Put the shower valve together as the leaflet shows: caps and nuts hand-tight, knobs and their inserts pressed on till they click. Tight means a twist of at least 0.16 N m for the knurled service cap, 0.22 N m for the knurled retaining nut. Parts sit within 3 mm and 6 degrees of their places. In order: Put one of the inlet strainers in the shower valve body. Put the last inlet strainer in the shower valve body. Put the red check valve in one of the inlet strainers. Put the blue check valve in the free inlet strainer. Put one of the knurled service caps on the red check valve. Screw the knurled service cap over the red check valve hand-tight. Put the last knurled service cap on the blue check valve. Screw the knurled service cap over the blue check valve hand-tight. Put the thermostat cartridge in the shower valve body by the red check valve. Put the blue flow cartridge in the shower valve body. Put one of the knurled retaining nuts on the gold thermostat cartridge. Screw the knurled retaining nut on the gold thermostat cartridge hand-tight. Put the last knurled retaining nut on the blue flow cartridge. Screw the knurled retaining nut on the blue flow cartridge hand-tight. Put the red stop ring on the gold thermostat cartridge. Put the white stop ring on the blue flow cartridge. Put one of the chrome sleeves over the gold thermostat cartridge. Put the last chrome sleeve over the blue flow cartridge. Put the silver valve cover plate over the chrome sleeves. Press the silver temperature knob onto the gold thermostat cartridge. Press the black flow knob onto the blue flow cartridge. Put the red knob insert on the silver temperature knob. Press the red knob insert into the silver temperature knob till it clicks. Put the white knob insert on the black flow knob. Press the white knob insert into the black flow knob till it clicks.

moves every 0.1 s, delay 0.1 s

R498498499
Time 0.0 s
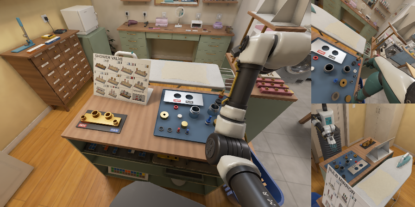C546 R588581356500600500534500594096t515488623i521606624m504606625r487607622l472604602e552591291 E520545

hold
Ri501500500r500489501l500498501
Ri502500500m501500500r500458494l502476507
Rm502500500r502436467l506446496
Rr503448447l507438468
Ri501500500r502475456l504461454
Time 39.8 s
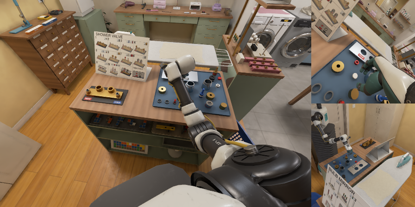C550 R533628400500600500510500599031t515523624i523570625m506570625r490540566l479539560e547615305 E475550

hold
R500498491500495500500t500502500
R499498482500490500500t501507499i500497500m500497500r500500499l500500499
R500498473500486500500t500503500i500499500m501499500r500501500
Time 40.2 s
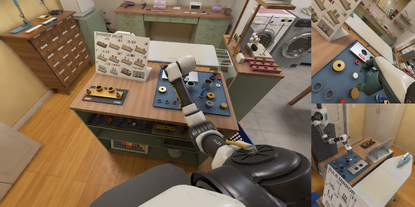C550 R533628397500600500504500600029t515525624i523569625m506570625r490540566l479539560e550616303 E475550

R501499468500483500500t501508498i500496499m500496499r500501498l500500498
R501501467500481500500t500497500i500501500m501500500r500500501l500500501
R500505468500482501500i500501500l500500501
R500517476500486501500m500501501
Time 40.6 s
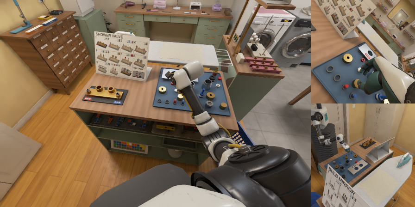C550 R534629385501600500481500598026t515527624i523568625m507568625r490540566l478539559e564618295 E475550

R500527484500491501500
R499529492
R498523497500499500500
R498513500
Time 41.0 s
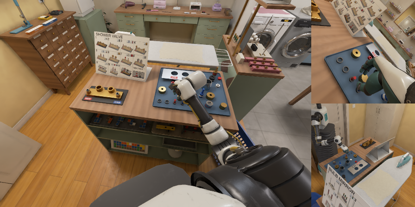C550 R533640381500600500473500596028t515525624i523568625m506568625r490540566l478539560e568620288 E475550

R499505500
hold
hold
hold
R496507500
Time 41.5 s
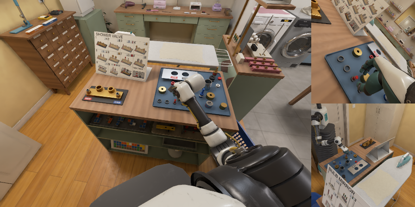C550 R534641381500600500473500596028t515525624i523568625m506568625r490540566l478539560e568620288 E475550

R493514500499500500500
R494517500
R497513500
R499508499
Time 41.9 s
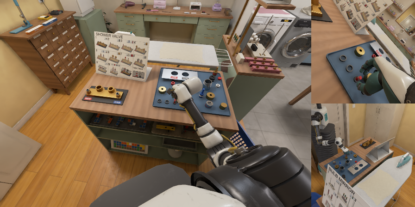C550 R532647381500600499473501596028t515525624i523568625m506568625r490540566l478539560e564622286 E475550

hold
hold
Rt500504500i500496500m500495500
hold
Ri500496501m500495500
